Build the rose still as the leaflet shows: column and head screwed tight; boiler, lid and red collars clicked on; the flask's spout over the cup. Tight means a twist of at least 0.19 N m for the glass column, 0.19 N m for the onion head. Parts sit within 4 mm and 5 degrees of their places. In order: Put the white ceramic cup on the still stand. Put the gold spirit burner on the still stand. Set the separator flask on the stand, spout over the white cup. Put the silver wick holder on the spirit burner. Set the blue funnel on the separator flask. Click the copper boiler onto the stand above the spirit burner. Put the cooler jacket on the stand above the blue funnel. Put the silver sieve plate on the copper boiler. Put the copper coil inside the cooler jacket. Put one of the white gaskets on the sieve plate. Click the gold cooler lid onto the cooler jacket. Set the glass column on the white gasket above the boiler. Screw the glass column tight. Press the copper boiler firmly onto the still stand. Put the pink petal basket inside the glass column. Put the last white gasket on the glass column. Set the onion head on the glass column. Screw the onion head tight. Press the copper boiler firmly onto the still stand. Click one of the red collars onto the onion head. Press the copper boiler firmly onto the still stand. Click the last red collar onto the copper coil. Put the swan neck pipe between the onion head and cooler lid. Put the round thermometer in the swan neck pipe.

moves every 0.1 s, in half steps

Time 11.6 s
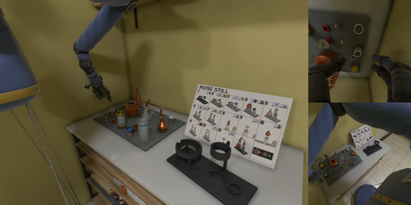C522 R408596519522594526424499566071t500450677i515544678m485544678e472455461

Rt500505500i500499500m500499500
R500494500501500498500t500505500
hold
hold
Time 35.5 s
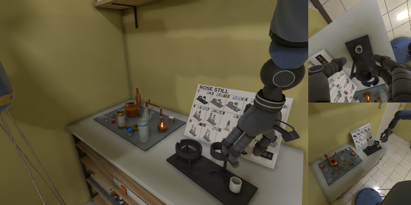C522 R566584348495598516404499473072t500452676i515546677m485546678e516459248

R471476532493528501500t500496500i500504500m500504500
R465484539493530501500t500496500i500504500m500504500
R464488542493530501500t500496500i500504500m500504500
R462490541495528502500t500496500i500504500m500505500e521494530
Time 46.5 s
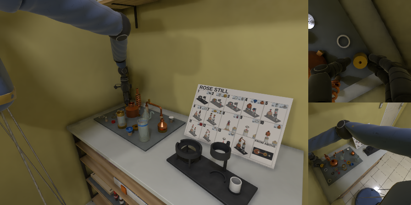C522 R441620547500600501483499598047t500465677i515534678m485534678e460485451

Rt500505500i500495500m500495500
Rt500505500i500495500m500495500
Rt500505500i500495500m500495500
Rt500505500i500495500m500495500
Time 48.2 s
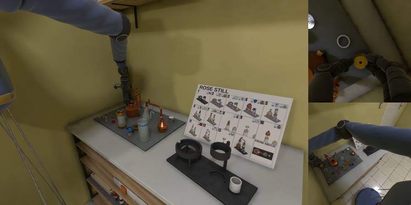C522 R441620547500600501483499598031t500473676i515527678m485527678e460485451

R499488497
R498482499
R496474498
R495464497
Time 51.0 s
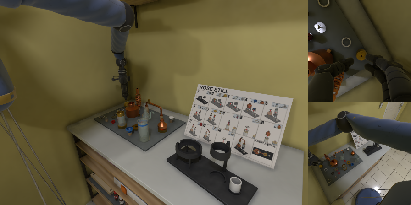C522 R439605549500600502482498598032t500471677i515526678m485527678e465476450

R498520508t500487500i500513500m500513500
R498522504502500501500t500485500i500516500m500516500
R497520501
R498514499t500493500
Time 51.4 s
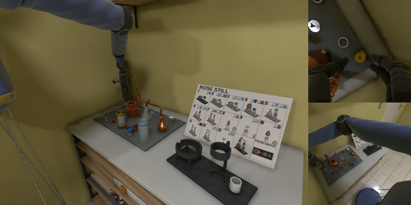C522 R439610550499600503482497598062t500457677i515542678m485542678e463479451

R498510499
hold
R496500498
hold
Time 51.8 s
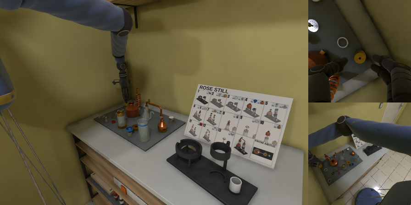C522 R439612550500600503482497598065t500455677i515543678m485543678e462481451

hold
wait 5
R499504497
R501512498t500501500i500499500m500499500
R500520500
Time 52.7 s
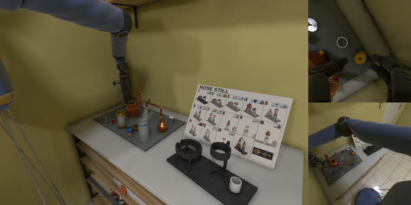C522 R439614550500600503482497598065t500456677i515543678m485543678e462482451

R497526501
R496528500m500499500
R498526499
R499520497e485514504
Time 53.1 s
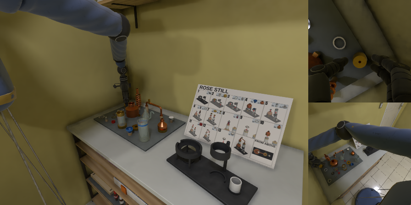C522 R439620550499600503482497598064t500456677i515542678m485542678e459486451

R500516496e487510503
hold
hold
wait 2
R499500497
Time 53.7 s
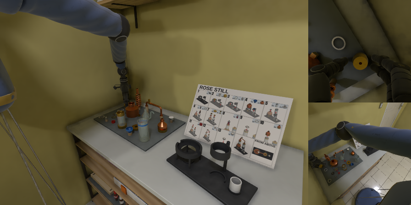C522 R439621550500600503482497598064t500456677i515542678m485542678e459487451

R499504497
R499504497
R498502499
R498502499
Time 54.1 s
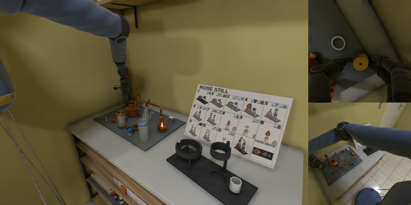C522 R439623550500600503482497598064t500456677i515542678m485542678e458487451

R498502499
hold
R498500499
R499502497
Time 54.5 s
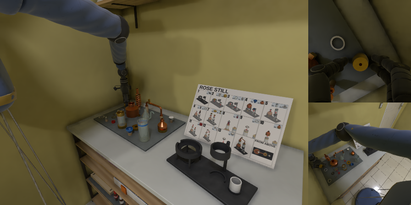C522 R439623550500600503482497598064t500456677i515542678m485542678e457488451

R499504497
R498496499
hold
hold
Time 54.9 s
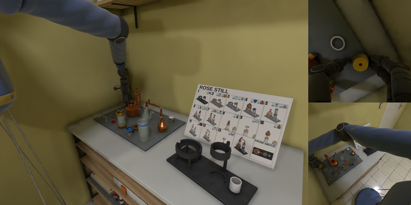C522 R439623550500600503482497598063t500457677i515542678m485542678e457488452

hold
hold
hold
Rt500505500i500495500m500495500
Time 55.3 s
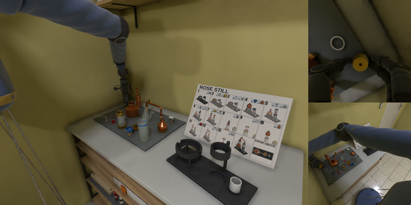C522 R439623550500600503482497598063t500457677i515542678m485542678e458488451

hold
Rt500505500i500495500m500495500
Rt500505500i500495500m500495500
Rt500505500i500495500m500494500
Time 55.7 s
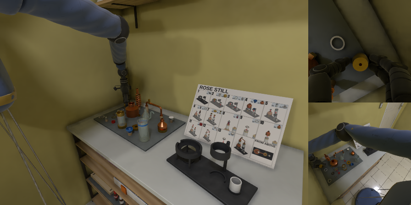C522 R439623550500600503482497598051t500463677i515536678m485536678e458488451

Rt500505500i500495500m500494500
Rt500505500i500495500m500494500
Rt500505500i500495500m500494500
Rt500501500i500495500m500499500
Ri500499500
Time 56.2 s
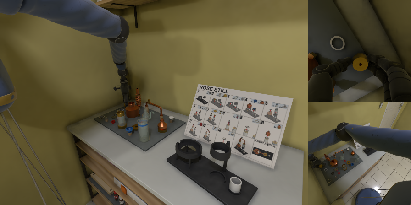C522 R439623550500600503482497598041t500467677i515531678m485531679e458488451

Rt500505498i500497499m500495498
Rt500511497i500494498m500491497
Rt500512497i500492498m500490498
Rt500513497i500492498m500490498
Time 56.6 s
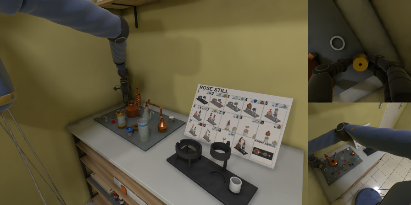C522 R439623550500600503482497598039t500468676i515530678m485530678e458488451

Rt500514496i500491497m500489497
Rt500512497i500492498
Rt500509498i500493499m500491498
Rm500492498
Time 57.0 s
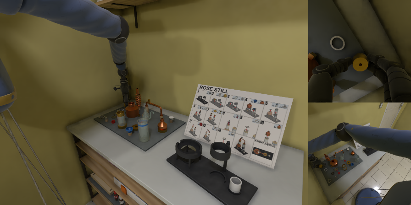C522 R439623550500600503482497598039t500469676i515530678m485530678e458488451

hold
Rt500510497i500494498
hold
hold
R499494497
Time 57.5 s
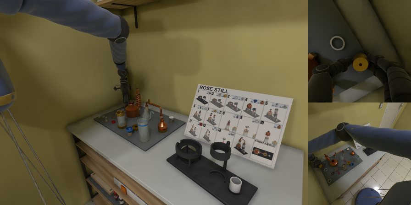C522 R439623550500600503482497598039t500469676i515530678m485530678e458488451

R499492497
R499488497
R499486497
R498482499
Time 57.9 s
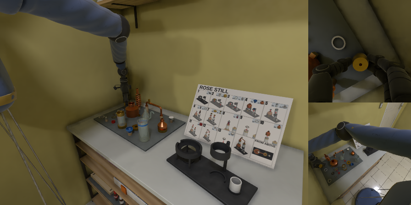C522 R439622550500600503482497598039t500469676i515530678m485530678e459487451

R498480499
R498480499
R496484498
R496488498t500511497i500492498m500491498
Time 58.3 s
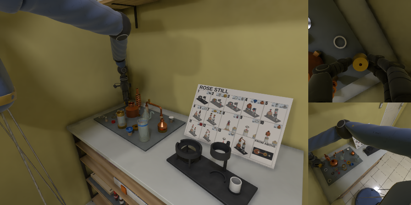C522 R440618550500600503482497598039t500469676i515530678m485530678e460485451

R496490498t500512497i500491498m500489498
R498492499t500514496i500490497m500488497
hold
hold
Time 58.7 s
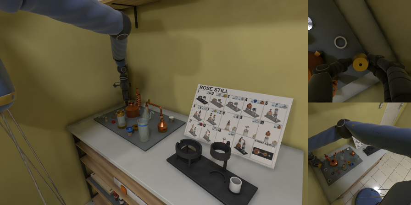C522 R439617550500600503482497598039t500469676i515529678m485530678e460484451

hold
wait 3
R496486496
R495476493
R496464489
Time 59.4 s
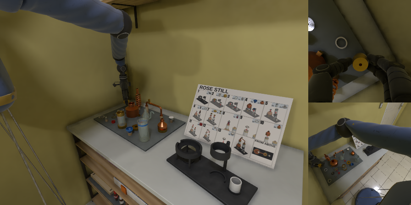C522 R439615550500600503482497598039t500469676i515529678m485530678e462483451

R495456487
R494442486
R490434484e523458494
R495434473e529454490
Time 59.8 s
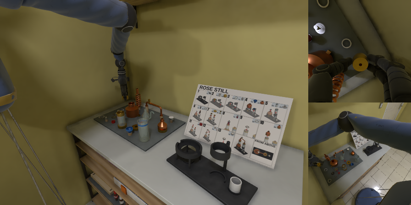C522 R438604547500600504482496598039t500469676i515529678m485530678e469475448

R501442462498496499500
R508450453498494499500
R516460441497494501500
R527468428497492501500
